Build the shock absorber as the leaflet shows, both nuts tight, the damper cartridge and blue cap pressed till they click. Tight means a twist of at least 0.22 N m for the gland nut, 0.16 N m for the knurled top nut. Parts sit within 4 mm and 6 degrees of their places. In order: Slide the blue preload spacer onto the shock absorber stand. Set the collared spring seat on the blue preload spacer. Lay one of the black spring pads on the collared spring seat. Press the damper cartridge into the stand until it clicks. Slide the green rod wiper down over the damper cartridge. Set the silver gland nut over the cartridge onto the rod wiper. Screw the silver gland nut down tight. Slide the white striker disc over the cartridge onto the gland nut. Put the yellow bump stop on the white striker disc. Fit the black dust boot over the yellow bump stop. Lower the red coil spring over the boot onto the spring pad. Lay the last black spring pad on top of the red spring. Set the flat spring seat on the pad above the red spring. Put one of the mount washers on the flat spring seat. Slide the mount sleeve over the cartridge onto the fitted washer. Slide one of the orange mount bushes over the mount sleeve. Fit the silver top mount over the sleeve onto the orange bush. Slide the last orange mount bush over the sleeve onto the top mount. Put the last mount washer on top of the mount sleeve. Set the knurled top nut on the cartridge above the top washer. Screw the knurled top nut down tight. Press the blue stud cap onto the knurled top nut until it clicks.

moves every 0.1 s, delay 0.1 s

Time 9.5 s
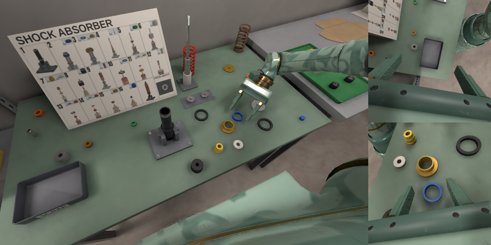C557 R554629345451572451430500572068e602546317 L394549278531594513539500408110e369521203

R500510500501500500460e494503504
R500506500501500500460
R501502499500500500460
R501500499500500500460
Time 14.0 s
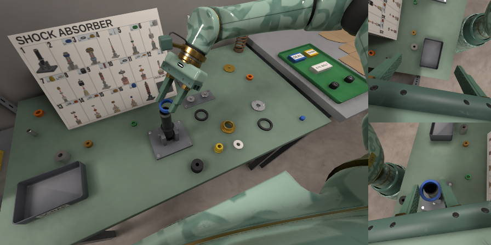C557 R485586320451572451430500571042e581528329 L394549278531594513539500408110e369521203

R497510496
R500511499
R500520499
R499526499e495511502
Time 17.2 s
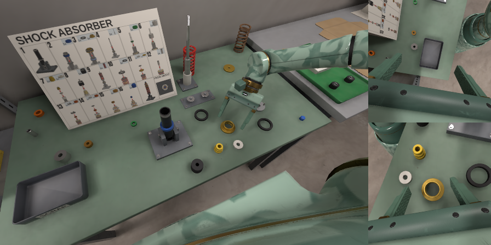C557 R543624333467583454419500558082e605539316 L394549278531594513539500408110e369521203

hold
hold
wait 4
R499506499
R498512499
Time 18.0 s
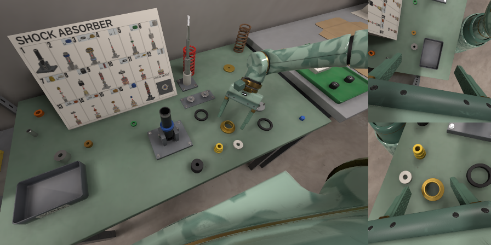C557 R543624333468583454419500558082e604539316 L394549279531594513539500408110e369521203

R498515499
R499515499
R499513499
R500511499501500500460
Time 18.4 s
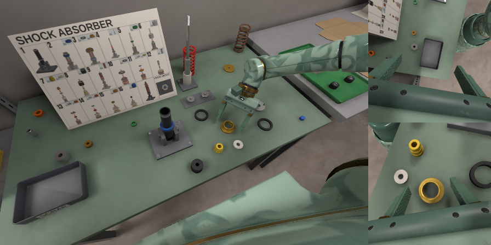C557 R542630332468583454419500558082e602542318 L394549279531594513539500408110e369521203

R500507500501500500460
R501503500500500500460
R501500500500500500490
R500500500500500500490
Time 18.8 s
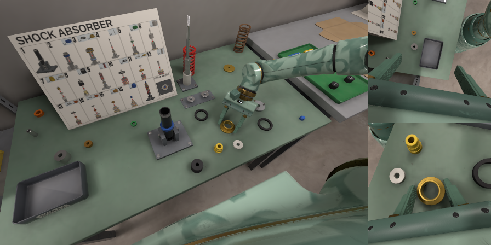C557 R542634332468583454419500558057e601543319 L394549279531594513539500408110e369521203

R500500500500500500490
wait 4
R499491500501501500500
R496479499501503500500
R487466498500507500500
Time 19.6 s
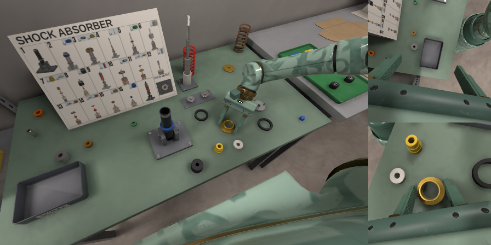C557 R541631332467583455419500559057e603541317 L394549278531594513539500408110e369521203

R478458496499510500500
R470455495499511500500e505483497
R466456494500512500500e502483499
R463457494500512500500
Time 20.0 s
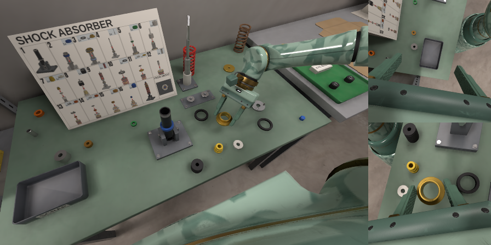C557 R531613331461583461429500571057e606534316 L394549278531594513539500408110e369521203

R462457494499513500500
R461459494500513500500
R460460493500512500500
R460463493500512501500
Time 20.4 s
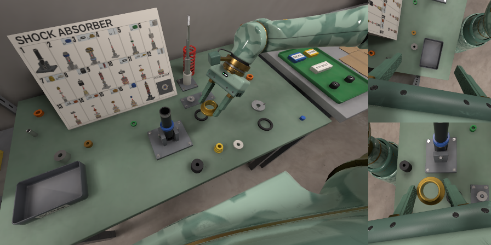C557 R516597329455583468442500582057e604530317 L394549278531594513539500408110e369521203

R461468494500511501500
R470481495500509501500e482488509
R480494496500506500500
R490500498500503500500
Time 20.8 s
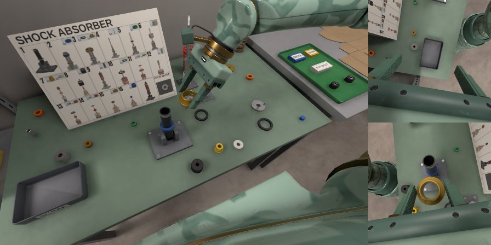C557 R500584326450583475456500590057e596524321 L394549278531594513539500408110e369521203

hold
hold
hold
hold
hold
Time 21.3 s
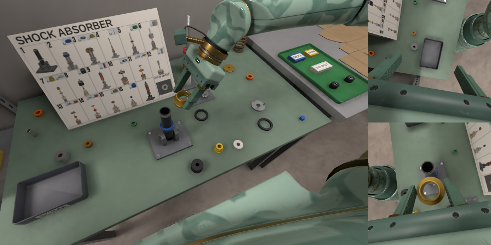C557 R497584325449583477458500591057e594523322 L394549278531594513539500408110e369521203

hold
R501500500
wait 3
R492499496
R483500492
R477500489
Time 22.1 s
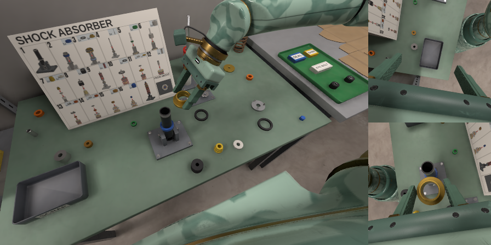C557 R496584325449583477458500591057e593523323 L394549278531594513539500408110e369521203

R475501489
R479503490
R485505493
R492507496
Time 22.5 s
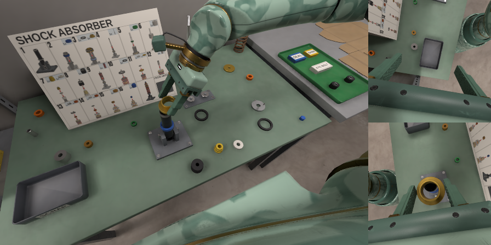C557 R486585320450583476458501591057e584523327 L394549278531594513539500408110e369521203

R498509498
R500513499
R501519500e497506502
R501528500e495510503
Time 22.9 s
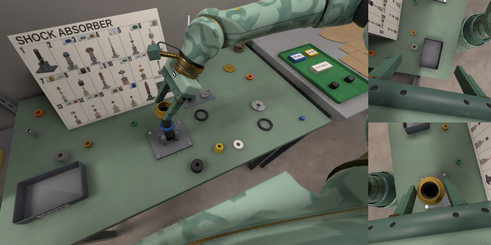C557 R483589319449583476458500591057e581525328 L394549278531594513539500408110e369521203

R500533500
R500528500
R501519500
R501509499
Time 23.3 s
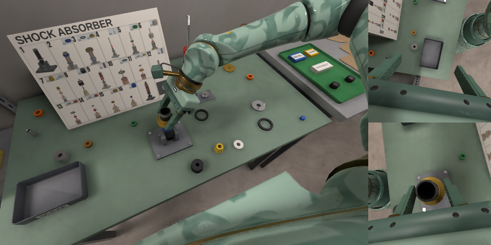C557 R484602319450583476458501591057e579530329 L394549278531594513539500408110e369521203

hold
R500499500
hold
hold
hold
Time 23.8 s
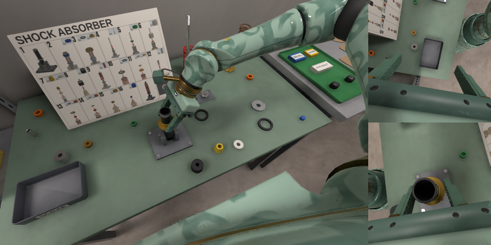C557 R484604319449583476458500591057e578531330 L394549278531594513539500408110e369521203

R500500500500501500517
hold
hold
R501499499
R505497502501498500500
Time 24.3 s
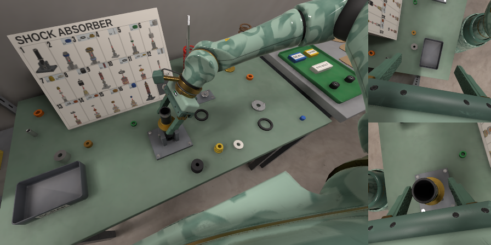C557 R484605319449583477459500591074e578531330 L394549278531594513539500408110e369521203

R513492508501496498500
R525495517502494496500
R536506527503491495500
R542518534503489494500
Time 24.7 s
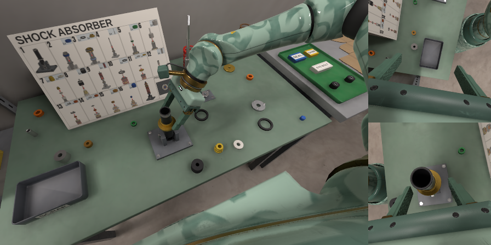C557 R490603323453585476454500589074e582530328 L394549278531594513539500408110e369521203

R542527537504488493500
R541533536505488492508e498506501
R538537534505488493500e493508503
R529535527505490494500
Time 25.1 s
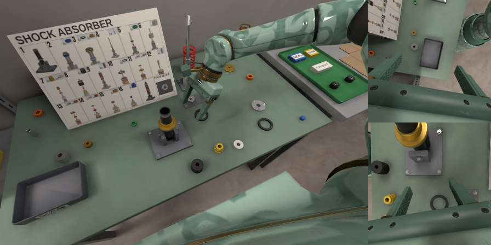C557 R508614339466590474439500579082e586532327 L394549278531594513539500408110e369521203

R519531516504492495500
R510521508503495497500
R504509503
hold
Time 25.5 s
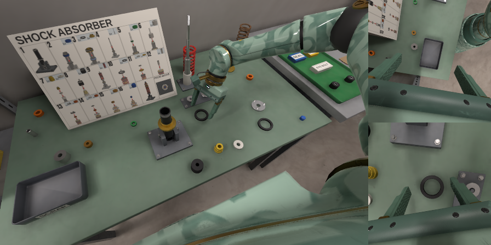C557 R517627347475594476430500571082e583537328 L394549278531594513539500408110e369521203

hold
hold
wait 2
R499499500
hold
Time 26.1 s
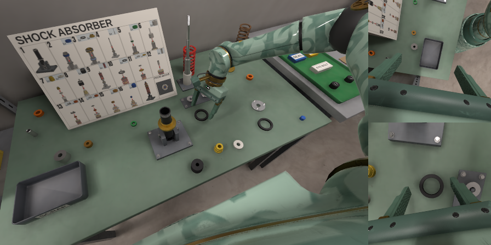C557 R517627348475594476430500571082e583537328 L394549278531594513539500408110e369521203

hold
hold
R500507499
R499515498
R499517499
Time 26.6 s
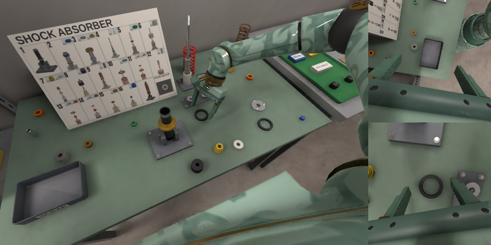C557 R516628348475594476430500571082e582538328 L394549278531594513539500408110e369521203

R500514499500500500470
R500508499
hold
hold
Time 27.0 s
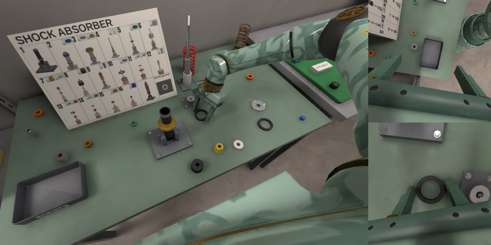C557 R516634347475594476430500571056e580542329 L394549278531594513539500408110e369521203

hold
hold
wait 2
R500489499500501500500
R498477497500503500500
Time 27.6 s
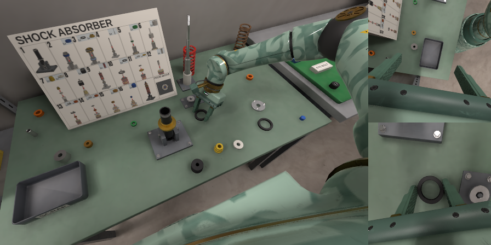C557 R516634347475594476430500571053e580542329 L394549278531594513539500408110e369521203

R493462492500506500500
R487452486500508499500
R483449481500509499500
R480449478500509500500e504471496
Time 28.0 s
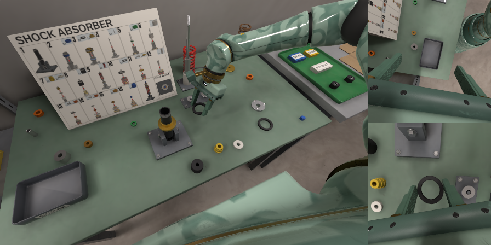C557 R511614342473594480439500579052e585530327 L394549278531594513539500408110e369521203

R478448476499510500500e501470496
R477450475499510500500
R477452475500509500500
R477457476500509500500
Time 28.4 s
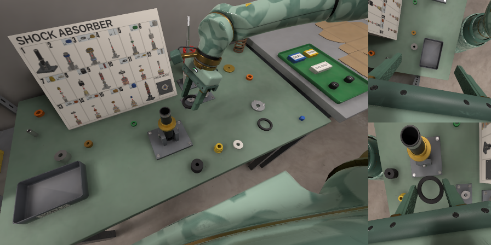C557 R502594333470594483450500587053e585521326 L393549279531594513539500408110e369521203

R481473480499507500500
R487489485499504500500
R493497492500502500500
hold
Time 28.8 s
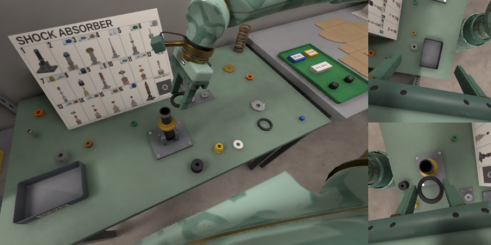C557 R495584325469594486458500591052e582514326 L394549279531594513539500408110e369521203

hold
hold
hold
R491500495
R482500491
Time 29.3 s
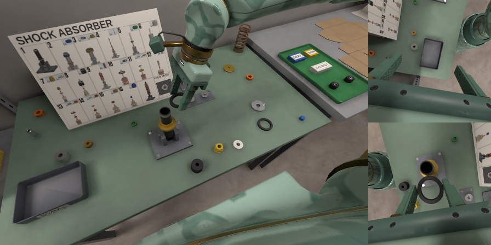C557 R494584324469594486459500591052e581514326 L393549279531594513539500408110e369521203

R478502490
R478504490
R485507492
R493508496e492500502
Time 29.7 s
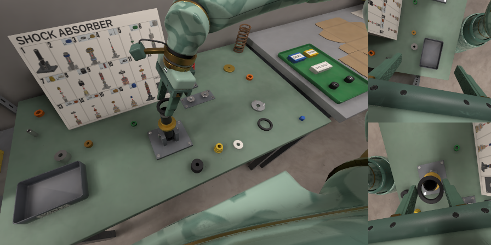C557 R485586320469594486458500591052e572514328 L394549279531594513539500408110e369521203

R498508499
R500508500
R500508500
R501508500
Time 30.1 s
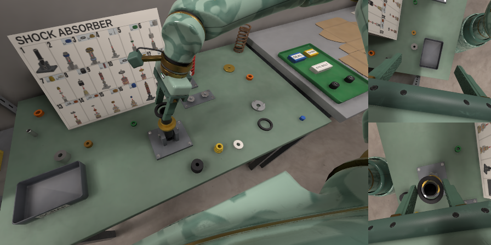C557 R484590319469594486458500591053e569515329 L394549278531594513539500408110e369521203

R501507499
R500507499
R500507500
R500508500
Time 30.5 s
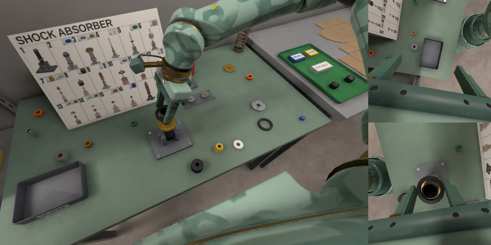C557 R484593319469594486458500591055e569517330 L394549278531594513539500408110e369521203

R501508499
R501508499
R500507500
R500507500
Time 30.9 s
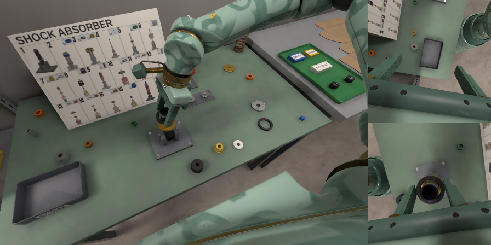C557 R484597319469594486458500591056e568519330 L394549278531594513539500408110e369521203

R500507499
R500507499
R501507500
R501508500
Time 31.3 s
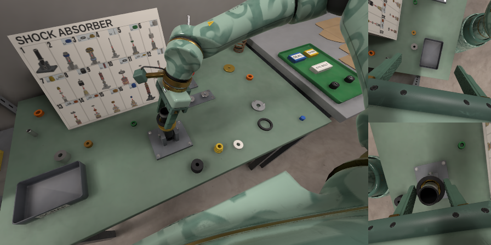C557 R484600319469594486458500591057e568520331 L394549278531594513539500408110e369521203

R500508500
R500507500
hold
hold
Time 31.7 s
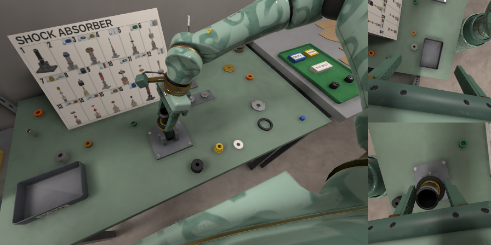C557 R484604319469594486458500591057e567522331 L394549278531594513539500408110e369521203

hold
R500500499
R500500499500500500517
hold
hold
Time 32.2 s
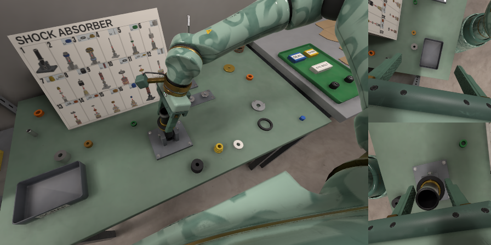C557 R484604319469594486458500591074e567523331 L394549278531594513539500408110e369521203

hold
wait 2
R508493503500504502500
R517487507499510503500
R530484514498515505500
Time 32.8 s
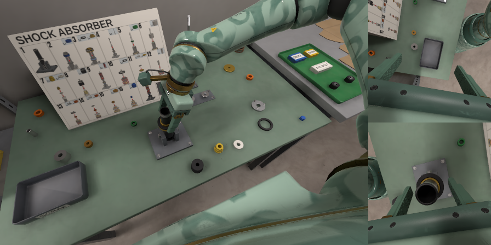C557 R486602320467593487463500593074e569522331 L394549278532594513539500408110e369521203

R540486521498519506500
R544488529499522507500e561503475
R543491536499524508500e555507472
R538494542500524508500
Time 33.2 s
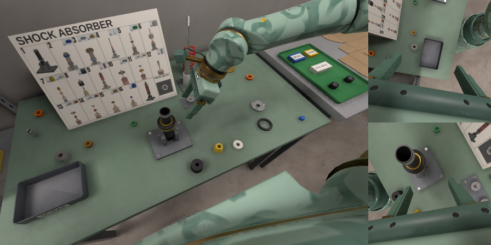C557 R503596332455589497492499600074e592524323 L393550279532594513539500408110e369521203

R533496549500524508462
R524496556501524508500
R515497559502524507500
R505498563504524507500
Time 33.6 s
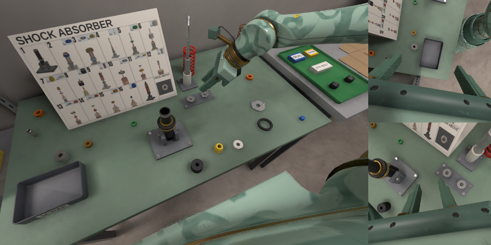C557 R516594354446583515528501596036e607528314 L393549279531594513539500408110e369521203

R496500563505524507500e481500515
R487501560505524506500
R482500554505522506500
R482500541505517505500
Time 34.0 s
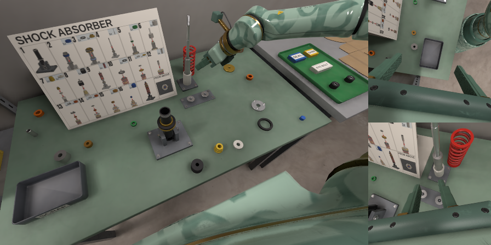C557 R513594380448576539560501580036e600529319 L394549278531594513539500408110e369521203

R485501527504512503500
R490500513503506501500
hold
hold
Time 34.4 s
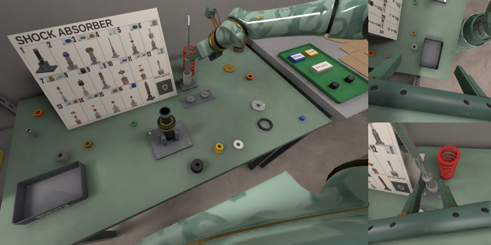C557 R509595391451572549571500570036e592531324 L394549278531594513539500408110e369521203

hold
R494501503
R489503507
R488504508
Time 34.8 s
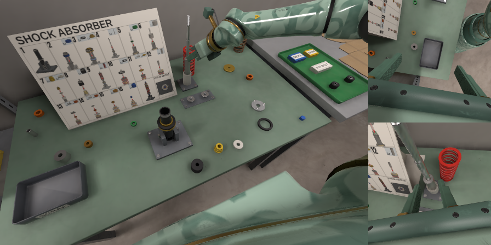C557 R507595392451572549571500570036e590531325 L394549278531594513539500408110e369521203

R489504509
R491503509
R492502507500501500464
R495501504
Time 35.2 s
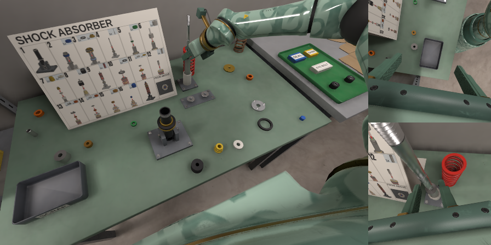C557 R502597396451572549571500570031e584532328 L394549278531594513539500408110e369521203

hold
R500500500
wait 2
R500491500e501493499
R500480500e503488498
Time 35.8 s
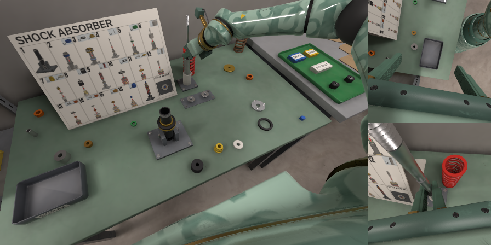C557 R501597396452572550572500570011e582533328 L394549278531594513539500408110e369521203

R500471500e503485498
R500469499
R500467499500499501500
R499466497500497501500
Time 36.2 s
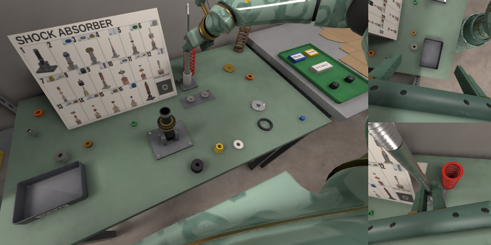C557 R501587396452572549572500570011e584527327 L394549278531594513539500408110e369521203

R495465484501490500500
R491464469501482500500
R489465456500477501500
R487468448500475501500
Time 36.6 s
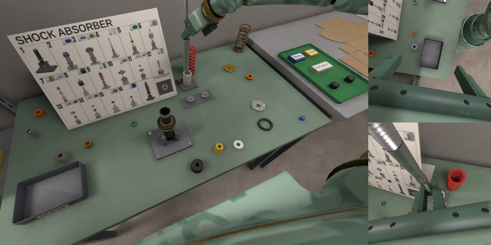C557 R499572389445572542561500580011e588522325 L394549278532594513539500408110e369521203

R486471443500474501500
R486474442500473500500
R486476440500473500500e506493496
R486477440499474501500e501492496
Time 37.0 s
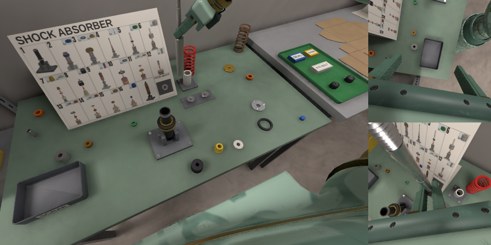C557 R494560366433572519526500596011e594519321 L394549278532594513539500408110e369521203

R487478439499474501500
R488480439500474500500
R488483441500475500500
R489488443500476500500
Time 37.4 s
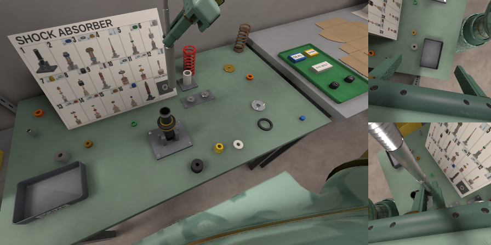C557 R488551340431572492488500599011e594516321 L394549278531594513539500408110e369521203

R492497456499481501500
R495504470499486501500
R498504486500493500500
hold
